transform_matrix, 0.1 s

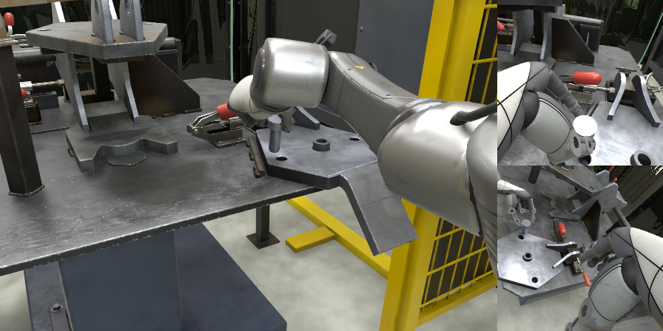R 449 -339 327, 0 0 -100, 100 0 0, 104, tips 9 -10 133, 25 112 135, 7 113 135, -11 113 131. L 709 -157 98, -19 -66 -73, -92 38 -11, 15, tips 15 -27 134, 16 -69 135, 7 -48 68, -11 -46 60. Camera 557 543 341, 25 -87 -42, -96 -27 0
right matrix: -0.001 1.000 -0.003 0.449 1.000 0.001 0.001 -0.339 0.001 -0.003 -1.000 0.327; gripper: 0.104; thumb: 0.009 -0.010 0.133; index: 0.025 0.112 0.135; middle: 0.007 0.113 0.135; ring: -0.011 0.113 0.131
left matrix: -0.346 -0.919 -0.188 0.709 -0.649 0.380 -0.660 -0.157 0.678 -0.106 -0.728 0.098; gripper: 0.015; thumb: 0.015 -0.027 0.134; index: 0.016 -0.069 0.135; middle: 0.007 -0.048 0.068; ring: -0.011 -0.046 0.060

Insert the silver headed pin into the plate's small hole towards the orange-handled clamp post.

right matrix: -0.001 1.000 -0.001 0.449 1.000 0.001 0.001 -0.339 0.001 -0.001 -1.000 0.327
left matrix: -0.349 -0.918 -0.187 0.697 -0.653 0.381 -0.655 -0.159 0.673 -0.107 -0.732 0.094; gripper: 0.000; thumb: 0.014 -0.046 0.128; index: 0.019 -0.051 0.129
